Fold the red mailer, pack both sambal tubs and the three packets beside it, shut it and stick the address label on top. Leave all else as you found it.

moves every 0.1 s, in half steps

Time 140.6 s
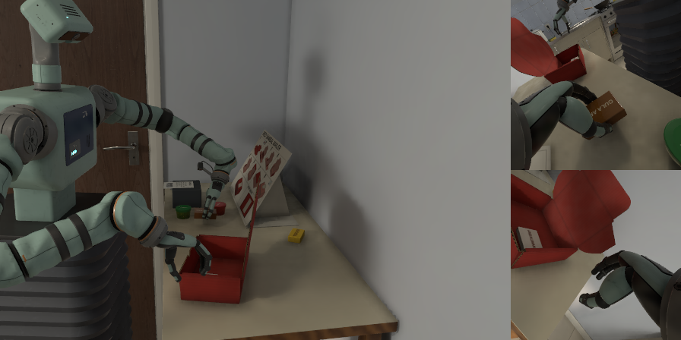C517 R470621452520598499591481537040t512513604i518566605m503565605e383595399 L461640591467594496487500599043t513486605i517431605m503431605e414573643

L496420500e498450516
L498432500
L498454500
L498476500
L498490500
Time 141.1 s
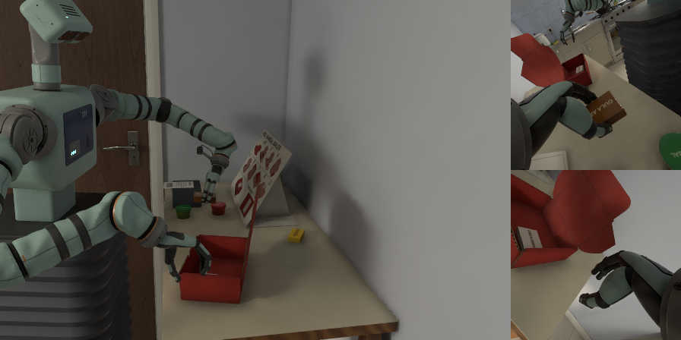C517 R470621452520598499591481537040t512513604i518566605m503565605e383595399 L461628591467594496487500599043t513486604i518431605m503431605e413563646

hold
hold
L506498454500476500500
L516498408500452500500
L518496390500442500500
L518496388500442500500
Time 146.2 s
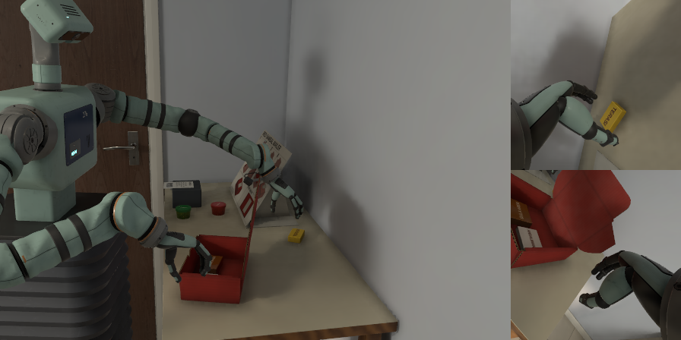C517 R470621452520598499591481537040t512513604i518566605m503565605e383595399 L528631568506598516410499543072t512503604i518418605m503419605e444568610

L500498500
hold
hold
L514518504500492498500
L532536508500482498500
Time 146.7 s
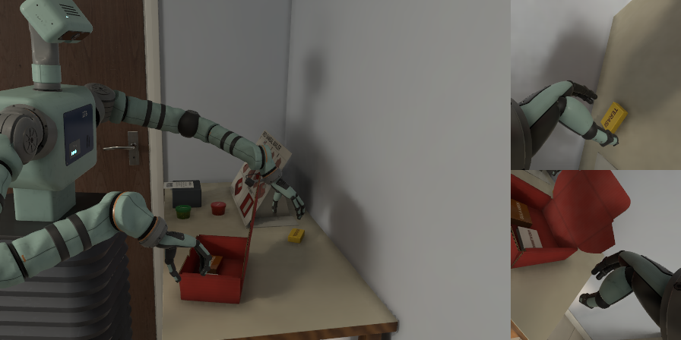C517 R470621452520598499591481537040t512513604i518566605m503565605e383595399 L530633569507598516409500541072t512503604i518418605m503419605e445570608

L536546510502480500500
L532548508502482500500
L520552504502488498500
L510552502t500497500i500502500m500502500
L504542502t500495500i500505500m500505500
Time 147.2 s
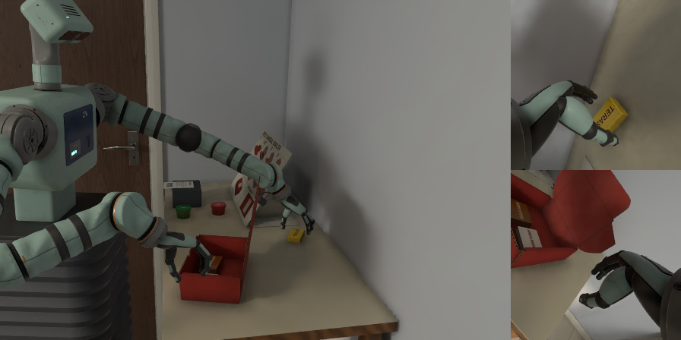C517 R470621452520598499591481537040t512513604i518566605m503565605e383595399 L538647570505598518404499530072t512503604i518418605m503419605e447577588

L498530504t500495500
L494516502t500495500i500504500m500505500
L494504502t500498500i500501500m500501500
Lt500491500i500506500m500503499
Lt500496500i500504500m500504500
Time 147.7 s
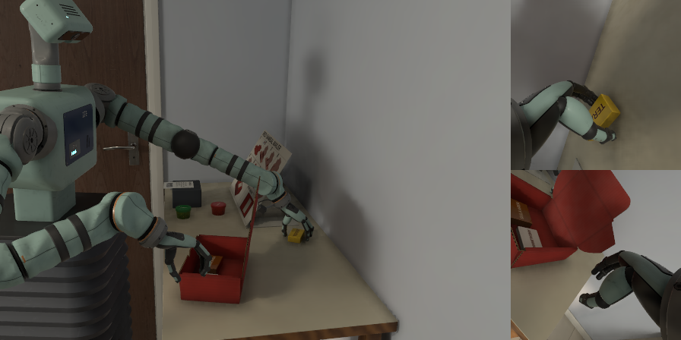C517 R470621452520598499591481537040t512513604i518566605m503565605e383595399 L538652571505598518404500529059t513496605i518424605m503424605e447579578

Lt500495500i500504500m500505500
Lt500496500i500504500m500505500
Lt500496500i500505500m500505500
Lt500496500m500505500
Lt500496500i500505500m500505500
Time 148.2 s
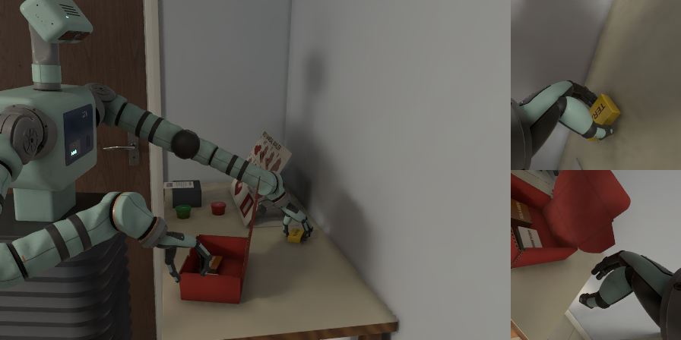C517 R470621452520598499591481537040t512513604i518566605m503565605e383595399 L538652571505598519404500529045t513489605i518432605m503432605e447579578

Lt500496500i500505500m500505500
Lt500496500i500505500m500505500
Lt500501500i500505500m500500501
Lt500493499i500504499m500501499
Lt501485498i500508499m500504499
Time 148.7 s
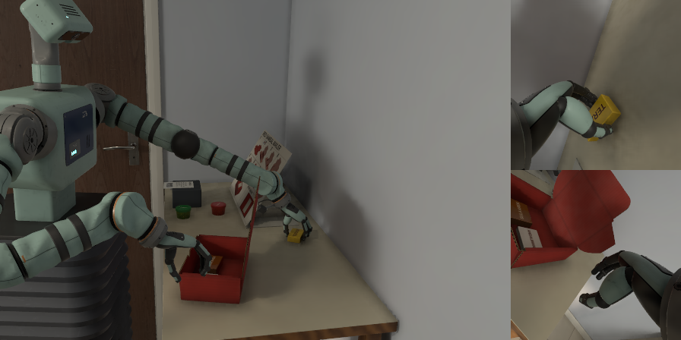C517 R470621452520598499591481537040t512513604i518566605m503565605e383595399 L538652571505598519404500529039t512487605i518436605m503435605e447579578

Lt502477495i500512497m500507498
L496492500t502479496e502498508
L498476500t502479495i499514497m500508498e502490550
L494458502e506478582
L484440502498504500500
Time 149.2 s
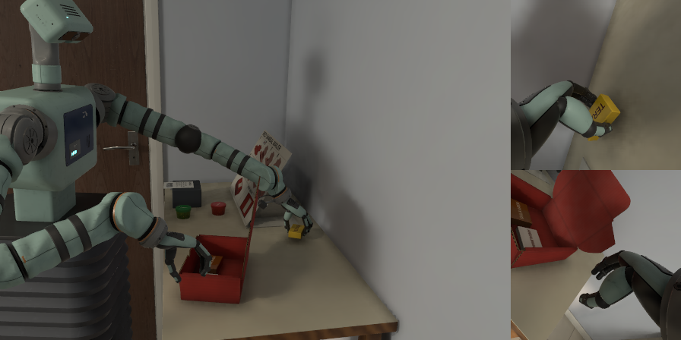C517 R470621452520598499591481537040t512513604i518566605m503565605e383595399 L538646570505598519404499530037t513485604i517436605m503436605e448577587

L474430500498510500500i500514497
L460436496498516500500
L452450492496520502500
L462468494496516502500
L478482498498508502500
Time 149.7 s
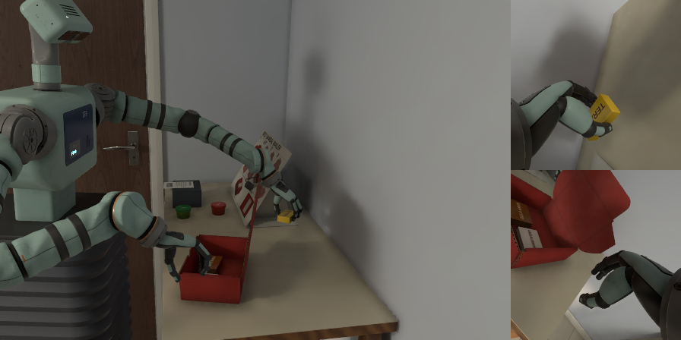C517 R470621452521598499591481537040t512513604i518566605m503565605e383595399 L529634569508598516409500542037t513485604i518436605m503436605e445569609

L490490500
hold
hold
hold
hold
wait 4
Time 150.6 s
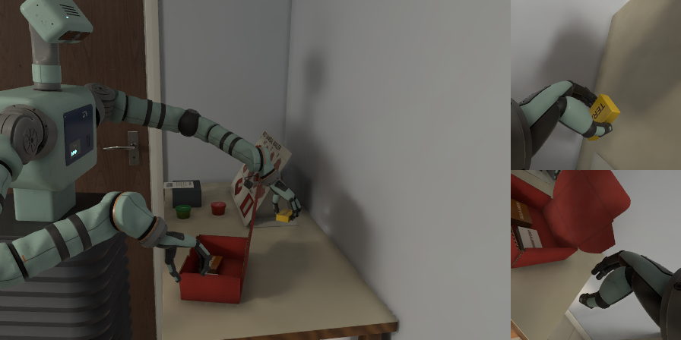C517 R470621452520598499591481537040t512513604i518566605m503565605e383595399 L528633569507599516409500542037t513485604i518436605m503436605e445568610

L446488502500498500500
L394482504502496500500
L374480506502496498500
L374480504500494500500t500479495
L376480496500494502500
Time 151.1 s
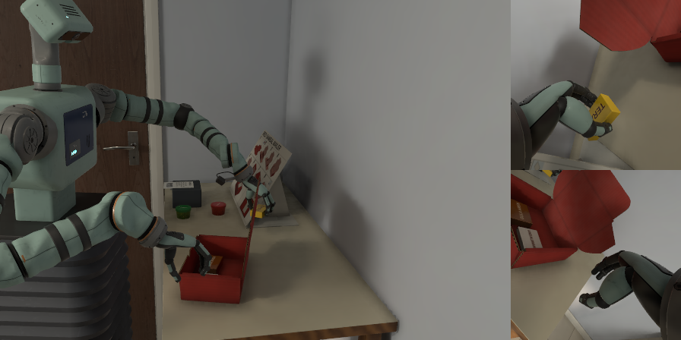C517 R470621452521598499591481537040t512513604i518566605m503565605e383595399 L504630569508598517408501539037t513485604i518436605m503436605e435565627

L384482486502494502500e474490534
L404486454502490502500
L426490420500486502500
L448496398500484502500
L462502384502484502500
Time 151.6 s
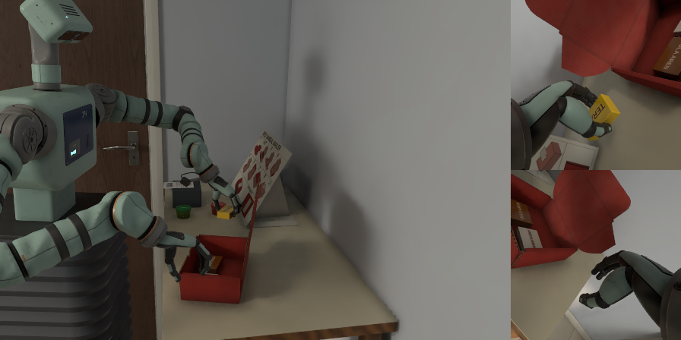C517 R470621452520598499591481537040t512513604i518566605m503565605e383595399 L481627553506598518404500529037t512485604i518436605m503436605e437569623

L468504380502484500500e552532382
L468502380500484500500e542526376
L470498380500484500500e530524372
L472502390500484500500e516522378
L484530432e500526422
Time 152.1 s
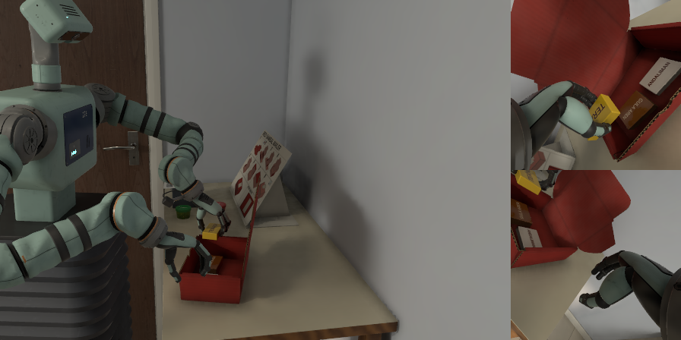C517 R470621452520598499591481537040t512513604i518566605m503565605e383595399 L474629520502598520401499514037t512485604i518436605m503436605e447577589

L496556478e488532472
L500562504e486532494
L500556510e488528498
L500542506t502479495e490520498
L498526502t502484497i500511498m500506499e494512498
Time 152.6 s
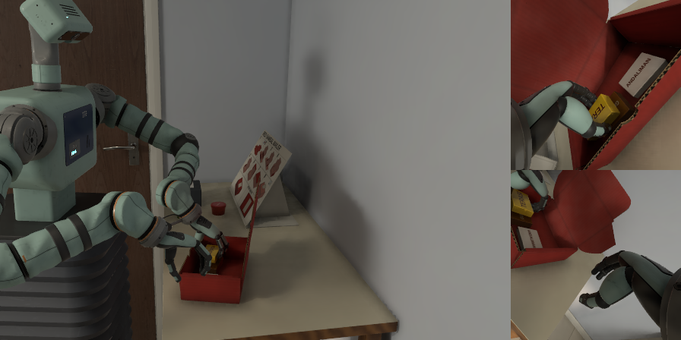C517 R470621452520598499591481537040t512513604i518566605m503565605e383595399 L474643517502598520401499513037t512485604i518436605m503436605e445584585

L498510500t501495500i500504500m500502500
Lt500501500i500499500m500499500
Lt500501500
L498498504t500501500i500498500m500498500
Lt500502500i500498500m500497500
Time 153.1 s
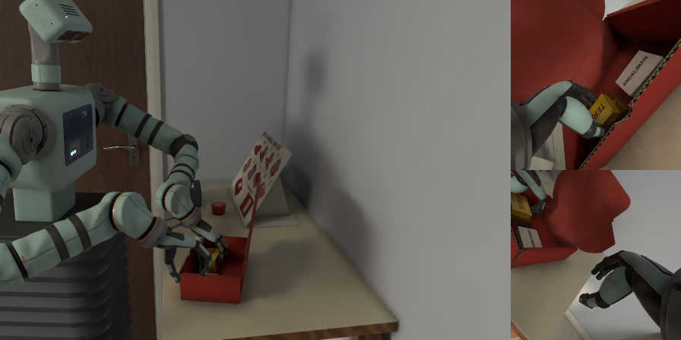C517 R470621452520598499591481537040t512513604i518566605m503565605e383595399 L474645517502598519401499513041t512488605i518435605m503434605e444585585

Lt500506500i500494500m500494500
Li500494500
hold
hold
L498492502t501500500
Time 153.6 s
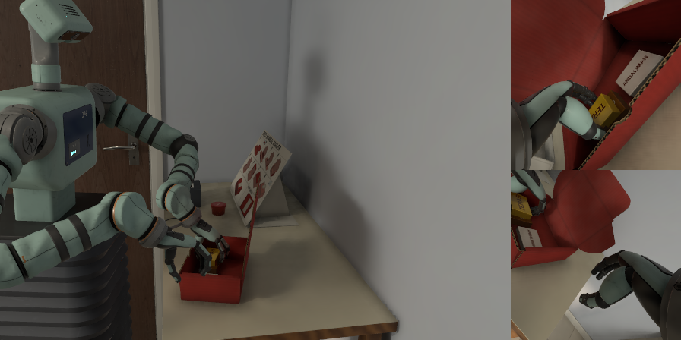C517 R470621452520598499591481537040t512513604i518566605m503565605e383595399 L474646517502598519401499513052t512493605i518428605m503429605e444585585

L498462502
L498430506t500503500i500497500m500497500
L494414524500502500500t500509500i500491500m500491500
L486414548500506500500t500514500i500486500m500486500
L472446580500510500500t500513499i500488499m500487500e500464586
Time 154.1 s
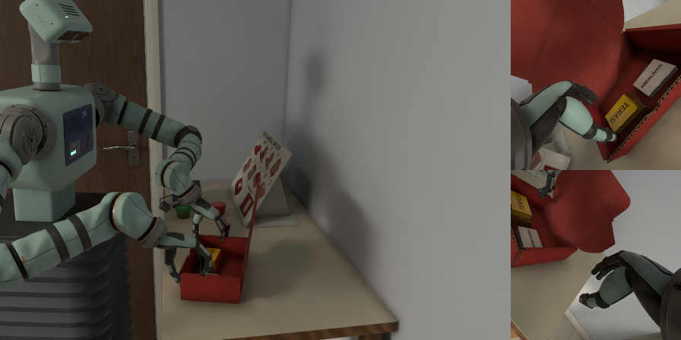C517 R470621452520598500591481537040t512513604i518566605m503565605e383595399 L473629522503598519401500515068t513501605i518420606m503421605e447578593

L460484608502514500500t500508499
L456500620502516500500
L458502622502516500500
L458502622502514500500
L458500624502514502500e420454622
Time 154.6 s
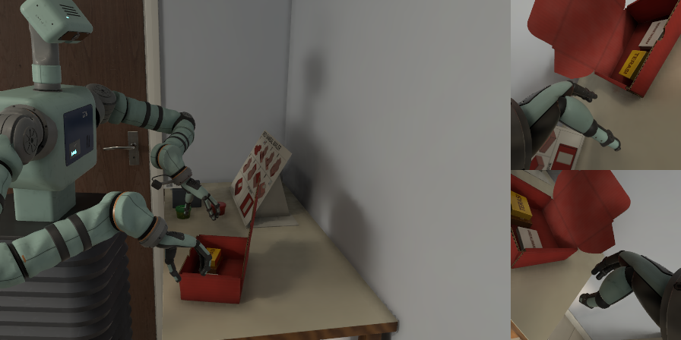C517 R470621452521598499591481537040t512513604i518566605m503565605e383595399 L463627549506598518404501528081t512509604i518417606m503413605e434572625

L460500624502516502500e406438616
L460502622502516500500e394432604
L460500620502516500500
L460498618502516500500
L460496618500516500500
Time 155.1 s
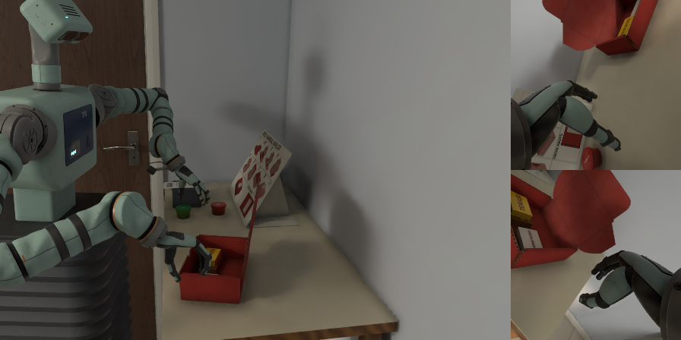C517 R470621452521598499591481537040t512513604i518566605m503565605e383595399 L450628585509598518410500544081t512509604i518417606m503413605e404552651

L458498618500516502500
L460498610500514502500
L464498594500512500500
L476498562500508500500
L488500532500504502500
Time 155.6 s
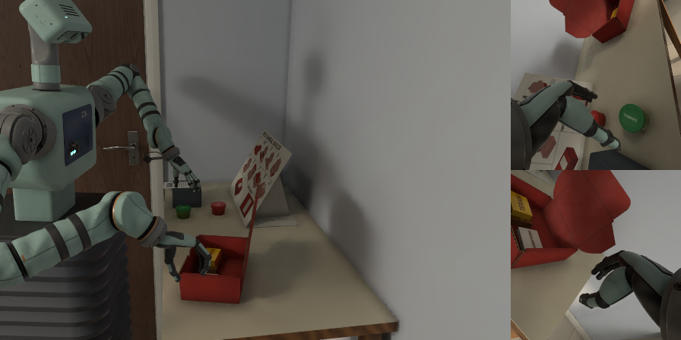C517 R470621452521598499591481537040t512513604i518566605m503565605e383595399 L441628612512598517416500555081t512509604i518417606m503413605e380533654

hold
L500498502
hold
hold
hold
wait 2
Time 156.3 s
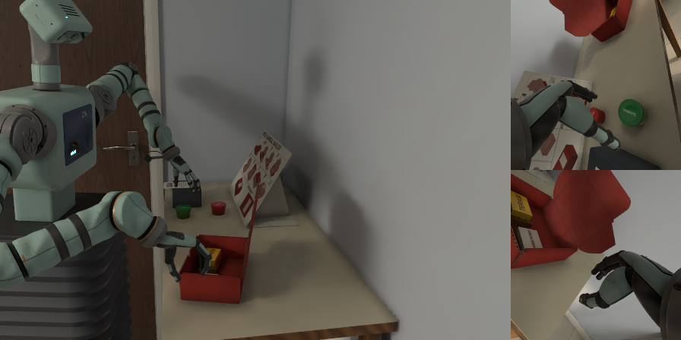C517 R470621452521598499591481537040t512513604i518566605m503565605e383595399 L440628613511598517416500555081t512509604i518417606m503413605e379532654

L500498498
hold
hold
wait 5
Le500504500
Le490506502
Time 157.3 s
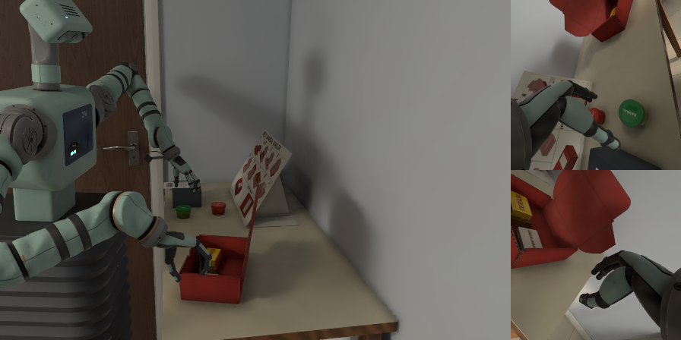C517 R470621452520598499591481537040t512513604i518566605m503565605e383595399 L441628613511598517416500555081t512509604i518417606m503413605e379533654

hold
Le490510502
L500496498
Le484516504
L500496498e476524506
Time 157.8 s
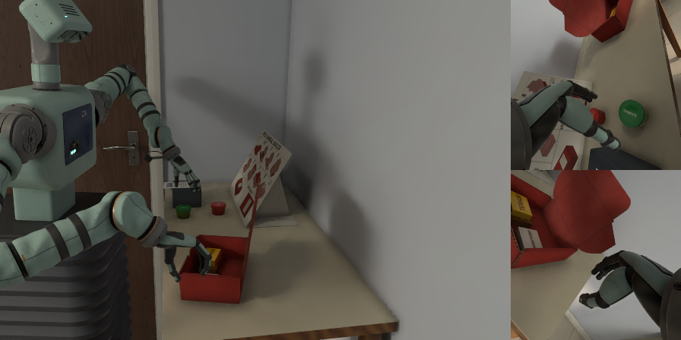C517 R470621452520598499591481537040t512513604i518566605m503565605e383595399 L441628613511598517416499555081t512509604i518417606m503413605e376535655

Le472530506
Le466540508
Le458552508
Le452564506
Le444578502
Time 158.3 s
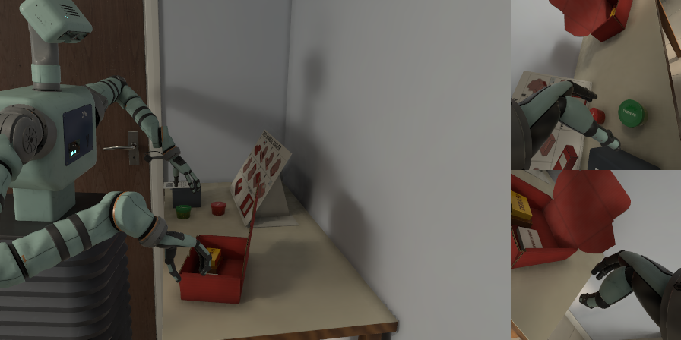C517 R470621452520598499591481537040t512513604i518566605m503565605e383595399 L441628613511598517416499555081t512509604i518417606m503413605e366547657

Le444592494
Le446598486
Le462576484
hold
hold
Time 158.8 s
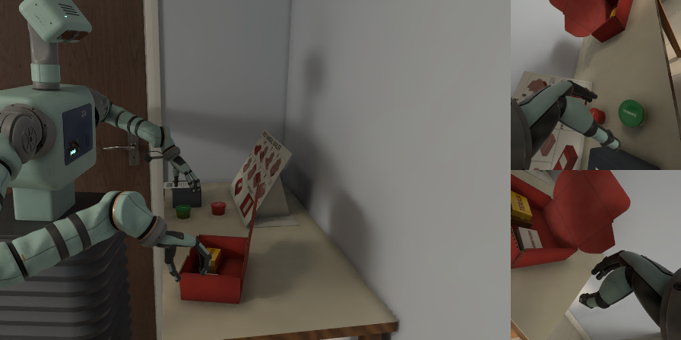C517 R470621452521598499591481537040t512513604i518566605m503565605e383595399 L440628613511598517416500555081t512509604i518417606m503413605e355567654

hold
hold
L488540486
L478580476
L484580482500502498500
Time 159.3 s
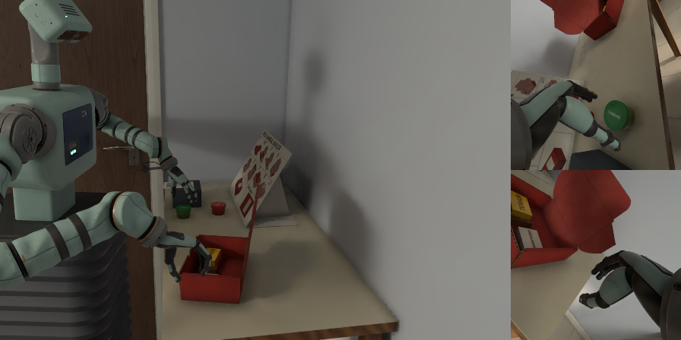C517 R470621452520598499591481537040t512513604i518566605m503565605e383595399 L438639610511598517416500555081t512509604i518417606m503413605e353575651

L494566492t500495501i500499500m500503500
L500548498t500494501i500501499m500505500
L502532498
L502516498i500501499m500504500
L500502500t500498500i500499500m500501500
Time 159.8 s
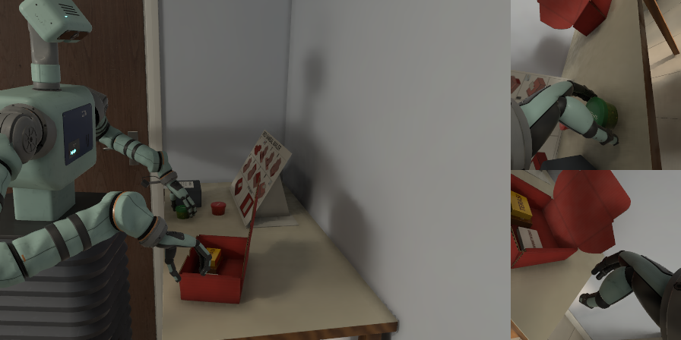C517 R470621452520598499591481537040t512513604i518566605m503565605e383595399 L438650609512598517417500556072t513503605i518418605m503418605e353584647

Lt500491501i500504501m500503500
Lt500497500i500504500m500503500
Lt500498500m500505500
Lt500500499i500502499m500505500
Lt500499499i500504500m500505500
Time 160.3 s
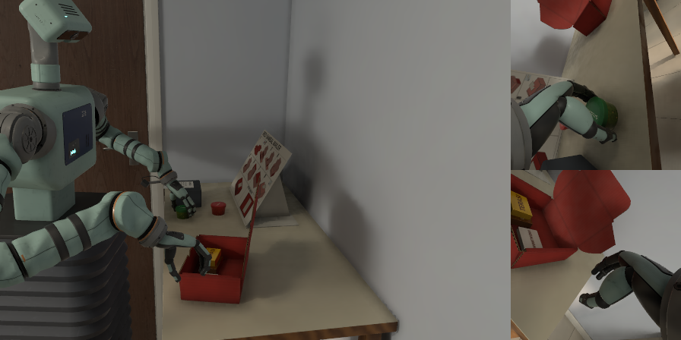C517 R470621452521598499591481537040t512513604i518566605m503565605e383595399 L438650609512598517417500556063t513498605i518422605m503423605e353584647

Lt500498499i500505500m500505500
Lt500496500i500505500m500505500
Lt500495500i500505500m500505500
Lt500494500i500505500m500505500
Li500505500m500505500
Lt500495500i500505500m500505500
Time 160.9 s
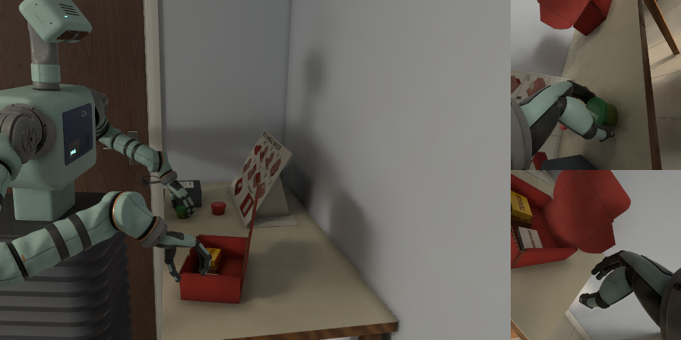C517 R470621452521598499591481537040t512513604i518566605m503565605e383595399 L438650609512598517417500556049t513492604i518431605m503431605e353584647

L498494500t500501500i500502500m500500499
L498476500t500492500i500504500m500502500e496494502
L500454500t501483498i500509499m500504499e498478510
L500432500t501477497i500512498m500507499
L500418500i499513498m500508498
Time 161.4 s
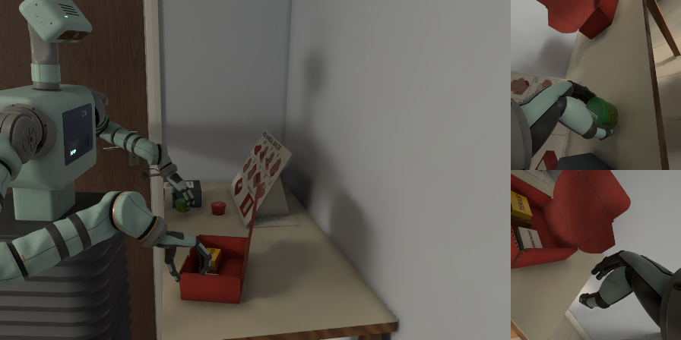C517 R470621452521598499591481537040t512513604i518566605m503565605e383595399 L438641610512598517417500555046t513490604i518432605m503431605e353579650

L498426500t501479496i499515498m501510498
L498442498
L498464498
L498482498
hold
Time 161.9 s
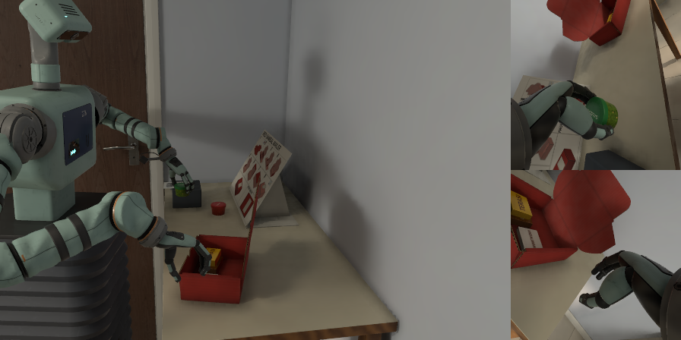C517 R470621452520598499591481537040t512513604i518566605m503565605e383595399 L438628609512598517417500556045t513490604i518433605m503432605e354568653

hold
hold
L518496452500510500500
L538494402500522500500e590564496
L548494382500528500500e610584482
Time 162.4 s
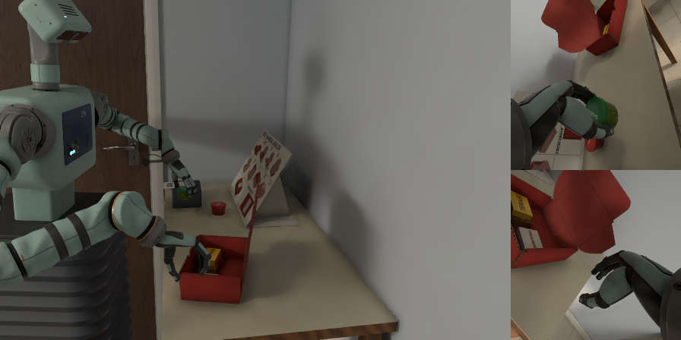C517 R470621452521598499591481537040t512513604i518566605m503565605e383595399 L442628599513598517421500562045t513490604i518433605m503432605e363575653

L548496380500528500500e616584468
L548494380500528500500e618578452
L548494380498528500500e618570440
L546494378498530500500e614558430
L544496380498530500500e610548422
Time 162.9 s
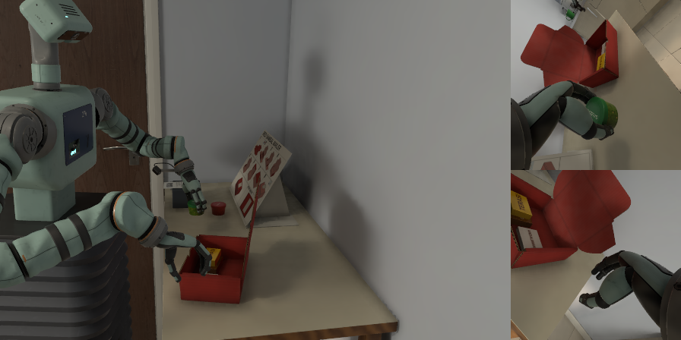C517 R470621452520598499591481537040t512513604i518566605m503565605e383595399 L458628564517598513442499582045t513490604i518433605m503432605e395596640

L544494382498528498500
L544494382498528498500
L546494382500528500500
L548496384500528500500
L548494384498528498500e570500398
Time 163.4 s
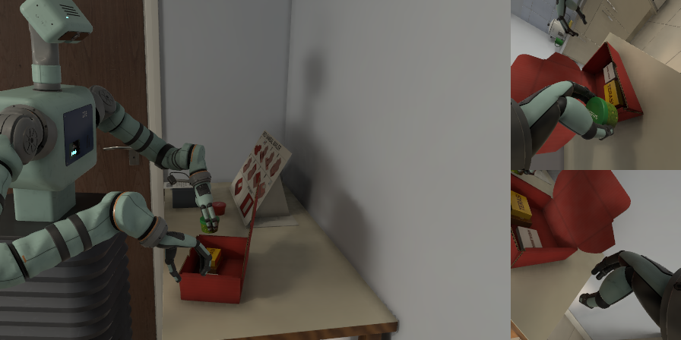C517 R470621452520598499591481537040t512513604i518566605m503565605e383595399 L472628532519598509465498594045t513490604i518433605m503432605e422600616

L548494382498528498500
L546496382498528498500
L546496382498528498500
L546494384498528498500
L542502394498526498500
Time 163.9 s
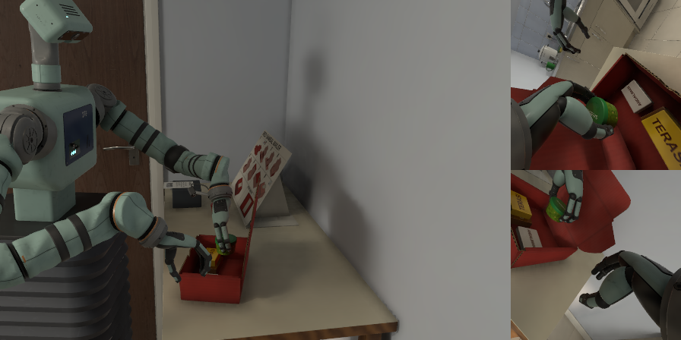C517 R470621452520598499591481537040t512513604i518566605m503565605e383595399 L486628500520598503491499600045t513490604i518433605m503432605e438594586

L524536434498516498500
L504570478
L496580502
L496572506
L496550504
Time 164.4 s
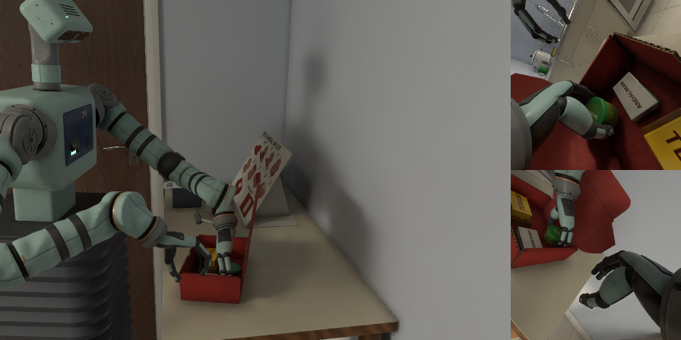C517 R470621452521598499591481537040t512513604i518566605m503565605e383595399 L488646495521598502496499600045t513490604i518433605m503432605e436597575

L496530504
L498512502
hold
hold
hold
hold
